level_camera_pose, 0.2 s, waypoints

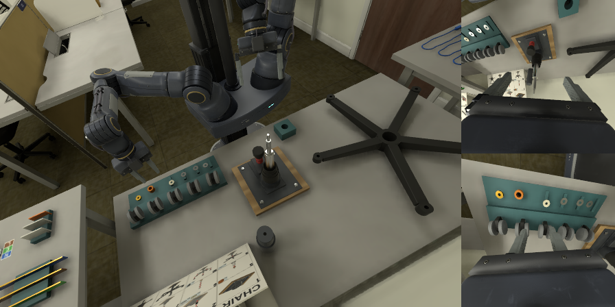R -400 588 370, 12 99 -9, 80 -4 60, 46. L 21 412 575, 1 85 -52, 100 0 3, 110. Base. Camera 1426, -15 80 58, 98 18 0
R400647342512599491580496560046 L505603394501585448600500503110 B500500500

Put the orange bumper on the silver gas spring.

R391652344504600495587499550045 L505603394501585448600500503109
